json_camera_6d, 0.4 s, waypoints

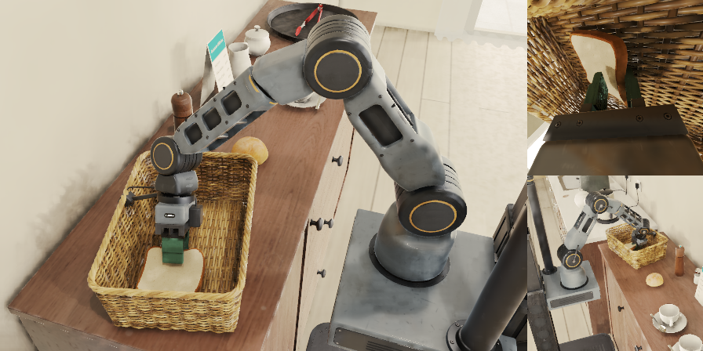R -166 146 884, -5 98 19, 5 -18 98, 28. Camera 727, 1 -76 -65
{"arm": {"position": [-0.166, 0.146, 0.884], "rotation": [-0.998, -0.054, 0.042, 0.051, -0.185, 0.981], "gripper": 0.028}}

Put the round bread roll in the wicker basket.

{"arm": {"position": [-0.165, 0.143, 0.888], "rotation": [-0.998, -0.053, 0.041, 0.051, -0.186, 0.981], "gripper": 0.032}}
